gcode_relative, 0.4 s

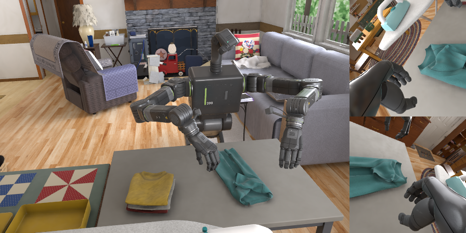R 629 -159 927, 0 0 -100, 61 79 0, 36, tips 15 22 124, 21 72 125, 4 72 125, -13 73 122, -28 75 109. L 648 145 921, 0 0 -100, -86 50 0, 36, tips 15 -21 124, 21 -72 125, 4 -72 125, -13 -73 122, -28 -75 109. Base. Camera 1495 -334 1547, -90 6 -42, 8 100 -4

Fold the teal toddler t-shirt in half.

T1 G91 G1 X-42.6 Y7.2 Z-2.0 A0.3 B-0.5 C-4.0 S35.9
T2 G91 G1 X-66.9 Y-15.4 Z-0.4 A-0.2 B-0.7 C2.1 S35.8
